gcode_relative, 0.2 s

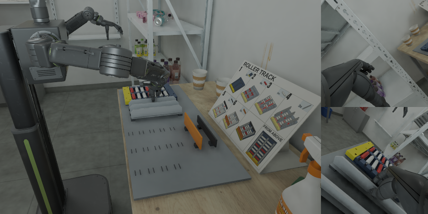R 498 -122 51, 0 0 -100, 6 100 0, 0, tips 13 35 104, 20 46 105, 6 46 105, -8 34 54, -18 33 48. L 390 441 280, 31 0 -95, -95 0 -31, 81, tips 13 10 103, 18 -89 104, 3 -90 105, -11 -90 102, -24 -88 86. Base. Camera 252 -1100 541, 25 85 -46, 96 -28 0

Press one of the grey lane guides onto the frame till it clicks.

T1 G91 G1 X0.8 Y-0.2 Z1.7 A0.0 B0.0 C0.0 S0.4
T1 M100 (thumb) 1.1 4.5 -4.6
T1 M100 (index) -0.7 -3.2 -1.6
T1 M100 (middle) -0.1 -2.5 -2.1
T1 M100 (little) -0.1 0.1 -1.0
